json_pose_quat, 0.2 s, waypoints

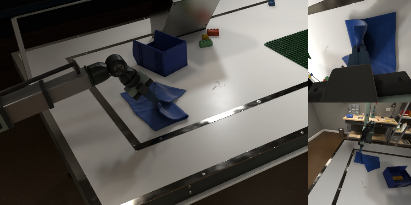R -49 -869 95, -11 -57 -81, -5 82 -57, 4. Camera -1333 -312 993, 77 -33 -54, -44 -89 -9
{"arm": {"position": [-0.049, -0.869, 0.095], "rotation": [0.058, 0.007, -0.952, 0.301], "gripper": 0.004}}

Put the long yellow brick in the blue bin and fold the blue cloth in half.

{"arm": {"position": [-0.053, -0.862, 0.082], "rotation": [0.060, -0.001, -0.952, 0.301], "gripper": 0.000}}
